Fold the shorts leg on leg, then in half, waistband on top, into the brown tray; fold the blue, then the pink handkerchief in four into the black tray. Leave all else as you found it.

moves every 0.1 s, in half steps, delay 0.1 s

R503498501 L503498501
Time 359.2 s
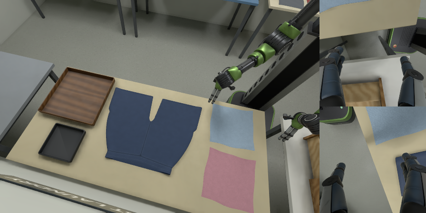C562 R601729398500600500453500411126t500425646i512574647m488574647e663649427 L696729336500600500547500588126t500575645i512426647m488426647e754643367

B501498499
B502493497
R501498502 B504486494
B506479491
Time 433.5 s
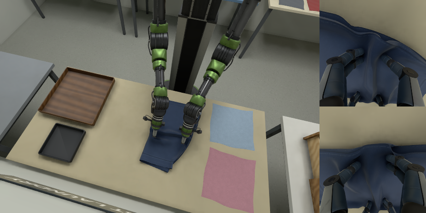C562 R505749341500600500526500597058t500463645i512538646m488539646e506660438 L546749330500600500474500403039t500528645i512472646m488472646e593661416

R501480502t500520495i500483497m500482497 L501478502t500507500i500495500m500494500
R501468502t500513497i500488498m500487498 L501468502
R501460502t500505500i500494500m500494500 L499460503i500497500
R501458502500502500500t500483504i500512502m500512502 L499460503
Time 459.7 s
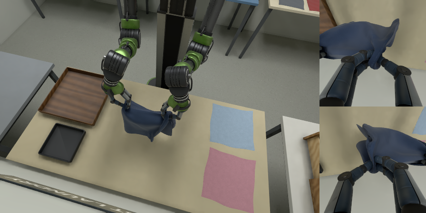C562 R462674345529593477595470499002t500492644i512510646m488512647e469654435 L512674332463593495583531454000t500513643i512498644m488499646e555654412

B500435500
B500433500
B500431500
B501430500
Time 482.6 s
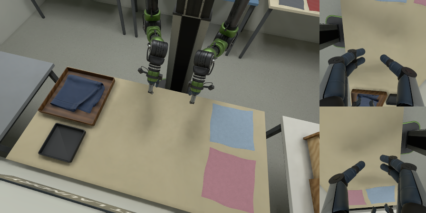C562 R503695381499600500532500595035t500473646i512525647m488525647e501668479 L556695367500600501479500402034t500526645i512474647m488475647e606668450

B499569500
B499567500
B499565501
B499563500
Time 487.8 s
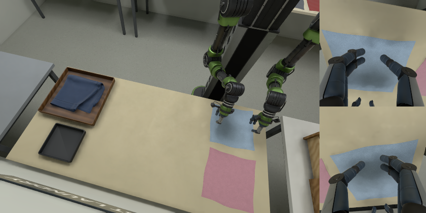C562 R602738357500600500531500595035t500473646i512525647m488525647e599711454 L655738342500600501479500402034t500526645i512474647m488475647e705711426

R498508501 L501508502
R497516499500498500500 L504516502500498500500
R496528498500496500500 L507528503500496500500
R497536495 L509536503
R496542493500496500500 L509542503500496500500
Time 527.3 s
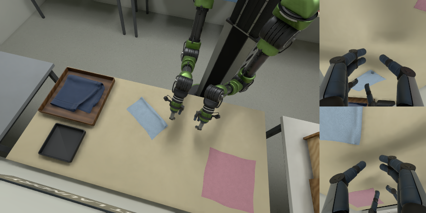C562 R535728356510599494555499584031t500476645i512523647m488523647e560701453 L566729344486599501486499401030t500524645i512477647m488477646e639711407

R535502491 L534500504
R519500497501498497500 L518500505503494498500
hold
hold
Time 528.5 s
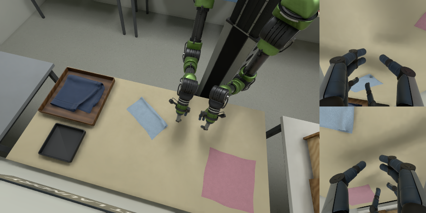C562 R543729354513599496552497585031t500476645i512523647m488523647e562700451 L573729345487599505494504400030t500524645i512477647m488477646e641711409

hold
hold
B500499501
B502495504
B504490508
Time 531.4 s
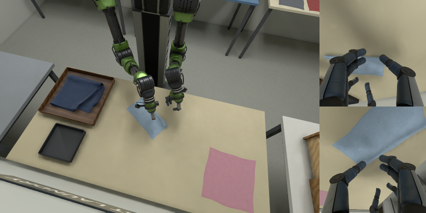C562 R498729360513599506483497599031t500476645i512523647m488523647e449700446 L527729373487599495561504420030t500524645i512477647m488477646e536711466

B525442545
B523445543
B521449540
B519454537
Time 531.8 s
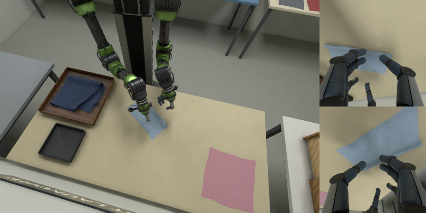C562 R489729357512599507470497595031t500476645i512523647m488523647e429700436 L516729374488599493571504429030t500524645i512477647m488477646e513711468

B517458533
B515462530
B514467526
B512472522
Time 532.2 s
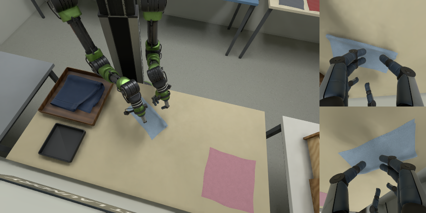C562 R483729355511599508461497592031t500476645i512523647m488523647e415700427 L508729374489599492578504437030t500524645i512477647m488477646e496711467

B509477518
B507482514
B505487510
B503493506
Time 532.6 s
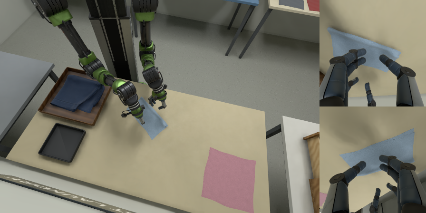C562 R480729353511599509455497589031t500476645i512523647m488523647e408700421 L504729373489599491581504442030t500524645i512477647m488477646e486711466

hold
hold
hold
hold
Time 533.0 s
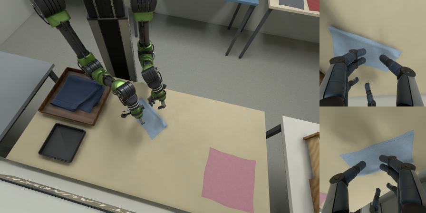C562 R480729352510599509454497589031t500476645i512523647m488523647e407700420 L504729373489599491582504442030t500524645i512477647m488477646e484711465

hold
Rt500497500i500503500m500503500 Lt500503500i500497500m500497500
R495498503498500501500 L495498503498500501500
R494498506497498502500 L492498506497502502500
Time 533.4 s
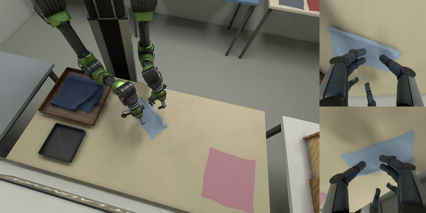C562 R480729352510599509455497589032t500475645i512524647m488524647e407700420 L504729373489599491582504442031t500525645i512476647m488476646e484711465

R493498507495498503500 L487498506494502502500
R491498508492498503500 L486498507494504502500
R490500507492498503500 L483498507494504502500
R490502507492498503500 L484500508494504502500
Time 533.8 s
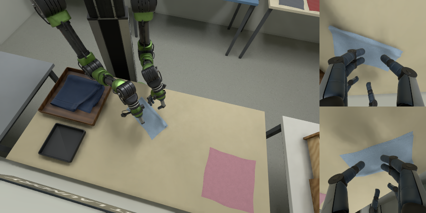C562 R479729353509599507454498589036t500473645i512526647m488526647e407701421 L502729374488599489581503441036t500527645i512474647m488474647e484711467

R490506507495498503500 L486506507494502502500
R493524507495498503500 L487524506495502503500
R494546506 L489544505495502503500
R496572505 L493570504
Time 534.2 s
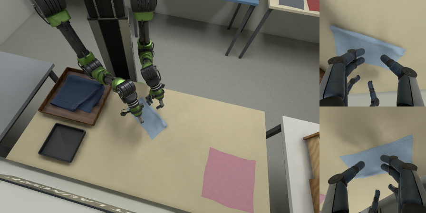C562 R477730354507600503453500588036t500473645i512526647m488526647e405702423 L500730375487598486580502440036t500527645i512474647m488474647e484711471

R497588502497500499500 L495586503
R497586502 L497584502
R498570501 L498570501
R498544501 L498544501
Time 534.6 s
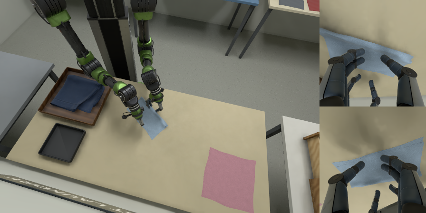C562 R477743354507600502452501588036t500473645i512526647m488526647e403703426 L499743375486598485579503439036t500527645i512474647m488474647e483710477

R499522503
hold
hold
R498498501
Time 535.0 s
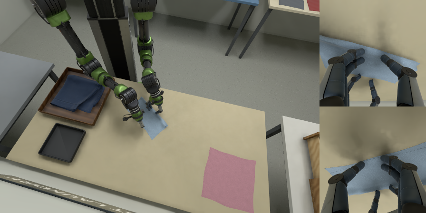C562 R477749354507600502453502588036t500473645i512526647m488526647e402704427 L499748375486598485579502439036t500527645i512474647m488474647e483709478

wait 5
L499500503
L499504503
L499506503
L498506501
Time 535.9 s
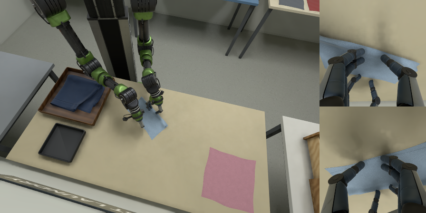C562 R477749354507600502453502588036t500473645i512526647m488526647e402704427 L499749375486598485579502439036t500527645i512474647m488474647e483709478

hold
L498502501
hold
L499502503
L502500506
L504500507
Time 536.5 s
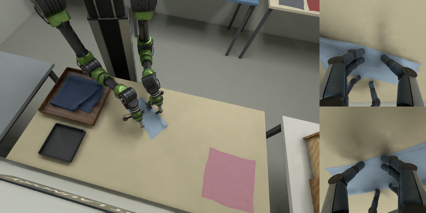C562 R477749354507600502453502588036t500473645i512526647m488526647e402704427 L499750375486598485579502439036t500527645i512474647m488474647e483709478

L504500507
L504500507
L504500507
L504500507
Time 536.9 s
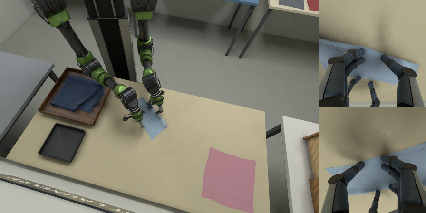C562 R477749354507600502453502588036t500473645i512526647m488526647e402704427 L500750375486598485579502439036t500527645i512474646m488474647e483709479

L504500507
hold
hold
hold
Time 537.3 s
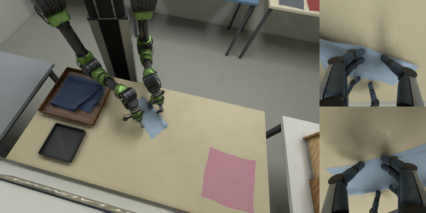C562 R477749354507600502453502588036t500473645i512526647m488526647e402704427 L501750376486598485580502439036t500527645i512474646m488474647e482709480

hold
R500500500501500502500
R501506502502500503500 L498502501
R501510502 L498504501
R499512503
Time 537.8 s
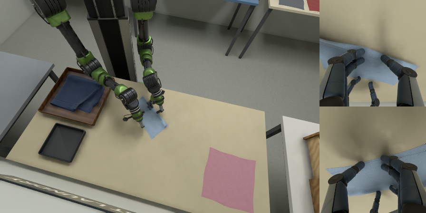C562 R477749354506600502453501588036t500473645i512526647m488526647e402704426 L501750376486598485580502439036t500527645i512474646m488474647e482709480

R499510503
R499510503 Li500500501
hold
hold
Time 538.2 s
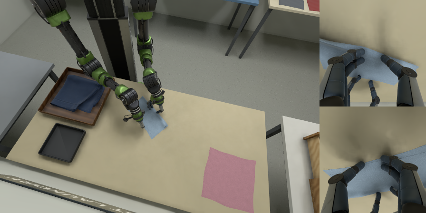C562 R477750354505600503453500588036t500473645i512526646m488526647e403703426 L501750376486598485580502439036t500527645i512474646m488474647e482709479

Li500499501
R498506501
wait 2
L500504500500502500500
Ri500500501 L499506498504506502500i500498501
Rt500500501
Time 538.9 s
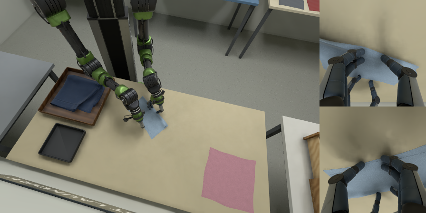C562 R477750354505600503453500588036t500473645i512526646m488526647e403703426 L501750376485598485579503439036t500527645i512474646m488474647e482709479

L500504500504504502500
R499506503
R499506503i500500501
Rt500499500 Li500499501
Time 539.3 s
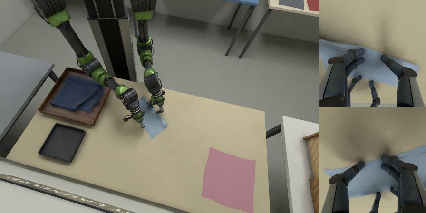C562 R477750354505600503453500588036t500473646i512526647m488526647e403703426 L501750376484598488578505437036t500527645i512474647m488474647e482709478

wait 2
Rt500506500i500495500m500495500 Lt500496500i500505500m500505500
L498502501i500506500
Rm500495500 Lt500496500m500505500
Rt500506500i500495500m500495500 L500504500t500496500i500506499m500505500
Rt500506500i500495500m500495500 Lt500496500i500506499m500505500
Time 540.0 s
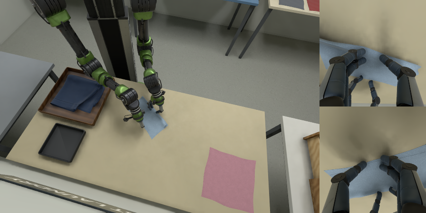C562 R477750354505600503453500588029t500478646i512526647m488522647e403703426 L501750376484598488578505437029t500523645i512476647m488478647e482710478

Rt500506500i500499500m500495500 Lt500496500m500505500
Rt500506500m500495500 Lt500496500i500505500m500505500
R499506503t500506500m500495500 Lt500496500i500505500m500505500
Rt500507500i500499500m500495500 Lt500495500i500505500m500505500
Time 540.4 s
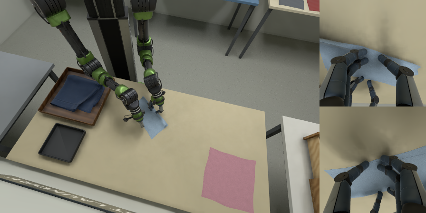C562 R478750354505600503453500588021t500484646i512526647m488516647e403703426 L501750376484598488578505437021t500520645i512479646m488484647e482710477

R498506504t500507499m500495500 Lt500495500i500505500m500505500
Rt500507499m500495500 Lt500495500i500501500m500505500
Rt500507499m500495500 Lt500495500m500505500
Rt500506500m500494500 L500502500t500495500m500505500
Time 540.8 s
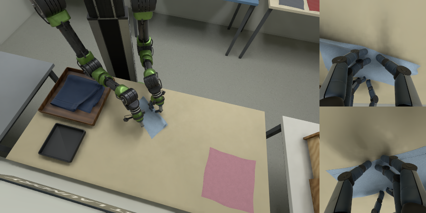C562 R478750354505600502453500588011t500490646i512526647m488511647e403703426 L501750376484598488578505437013t500515646i512480647m488490647e482710477

Rt500506500m500494500 Lt500494500i500501500m500505500
R498506504t500505500m500494500 Lt500494500m500505500
Rt500503499 L497504502t500493500m500505500
Rt500512494i500490498m500491496 Lt500493499m500504500
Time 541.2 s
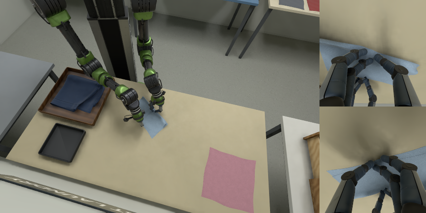C562 R478750354505600502453500588004t500495646i512526647m488505648e403703426 L501750376484598488578505437007t500511646i512479647m488496647e482710477

Rt500522487i500482495m500483491 Lt500492499
Rt500527482i500477492m500478487 L497504502t500487494i500509497m500508496
R498506501m500478487 Lt500478487i500518494m500516491
Rt500519487 Lt500472481i500524490m500523486
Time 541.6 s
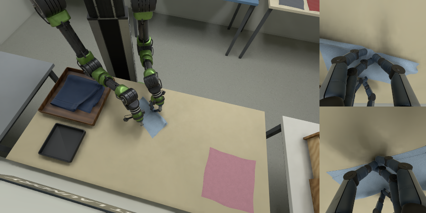C562 R478751354505600503453500588000t500505642i512512643m488503646e403703426 L501750376484598488578505437000t500506646i512480646m488498647e482710478

R498504501m500479489 Lt500477484i500518493
L500502500t500481487i500515494m500521488
R498506501
hold
L500504500
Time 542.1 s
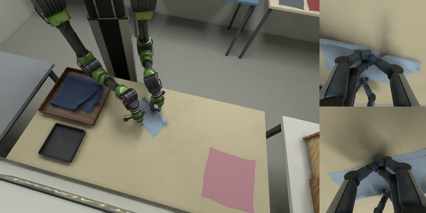C562 R478751354506600503452500588000t500506641i512511643m488502645e403703426 L501750376484598488578505437000t500498641i512488644m488501645e482709478

Ri500490496
hold
hold
R498508501
hold
R498506501 L500502500
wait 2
Rt500513490i500493497m500484491 Lt500486490i500512495m500515491
R498504501t500494500i500502501m500501498 Lt500503499i500501499m500497498
R498502501t500476504i500514503m500515501 Lt500520503i500488502m500479501
Rt500471505i500518504m500522502 Lt500525504i500483503m500473502
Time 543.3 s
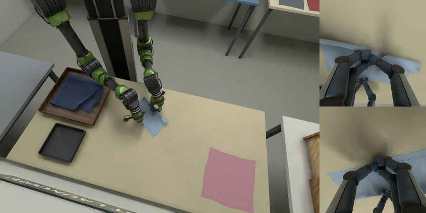C562 R478751354506600503452500588000t500503641i512512643m488502644e403703426 L501750376484598488578505437000t500500641i512488644m488499645e482710478

Rt500475505i500518504m500524503 Lt500525505i500481503
Rt500477502i500516503m500525501 Lt500519502i500482503m500484501
Rt500482501i500513502m500520500 Lt500516502i500485502
R497504502t500485500i500511502m500515500 L500500500t500514501i500489501
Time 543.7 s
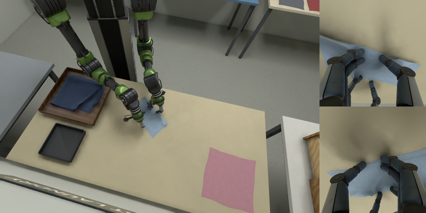C562 R478750354505600503453500588037t500473645i512526646m488528646e403703426 L501750376484598488578505437035t500525645i512472646m488473647e482709478

Ri500510502m500505500 Lt500511501
R497502502t500504500i500501501m500497500 L500500500t500510501
Rt500517497i500493499m500488499 Lt500504501m500501500
Rt500527493i500484496m500480497 Lt500494499i500506499m500505499
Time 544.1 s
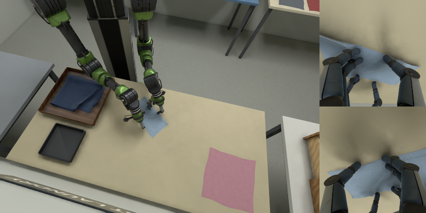C562 R478750354505600503453500588048t500466645i512528646m488535646e403703426 L501750376484598488578505437048t500533645i512464647m488471647e482709478

Rt500527490i500480494m500479495 Lt500485497i500513498m500511498
Rt500491503i500507502m500503502 L499498503t500477493i500518496m500515495
Rm500510503 Lt500483495i500514497m500512497
R499500503 L498496501t500511503i500497501m500490502
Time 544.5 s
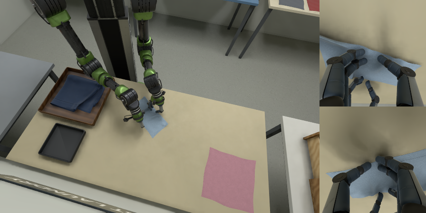C562 R477751354505600503453500588020t500482642i512518644m488521645e403703426 L501750376484598488578505437018t500515641i512477644m488483644e482710478

Ri500510502m500506501 L498502501i500492503
Ri500508501m500504500 L497504499
R498502504i500509501
Rm500503501 Lt500504501i500497500
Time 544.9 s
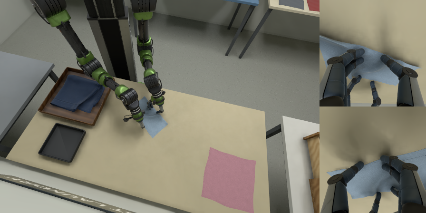C562 R478750354505600503453500588040t500471646i512526646m488529646e403703426 L501750376484598488578505437037t500527645i512473646m488472646e482709478

Rt500499500i500508502 Lt500504501
Rm500500501 L498500501t500505501
Li500498501
Lt500506502
hold
R497502502m500500499 L500500500t500505501i500501500
Lt500505501i500501500
Rm500500499 L500500500
Ri500504501
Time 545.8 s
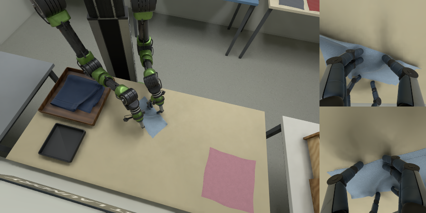C562 R478750354505600503452500588043t500470646i512530647m488530646e403703426 L501750376484598488578505437042t500530646i512471647m488471646e482709478

hold
R498502504 L499500503
hold
Ri500503501 Lt500503500
hold
Lt500502500
Lt500501500
hold
Lt500501500
Ri500503501 Lt500499500
R500500500
R502502499
R502502496i500502501
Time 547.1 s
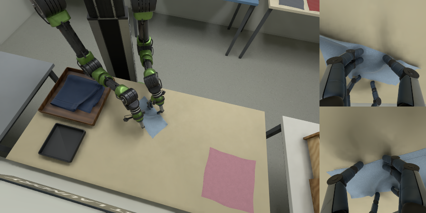C562 R478750354505600503452500588043t500470646i512530647m488529646e403703426 L501750376484598488578505437044t500532646i512471647m488471646e482709478

R506502494i500501500 Lt500499500
R507502493
R509502492i500498500 Lt500498500
R509500492i500496500
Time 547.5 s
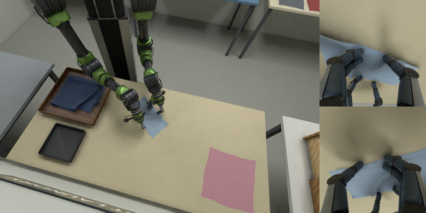C562 R478750353505600503452500588045t500470646i512534647m488529646e404703425 L501750376484598488578505437043t500531646i512471647m488471646e482709478

R508500490i500494500
R508500490i500494499
R508500490i500494499
R506500491i500494499 Lt500498500
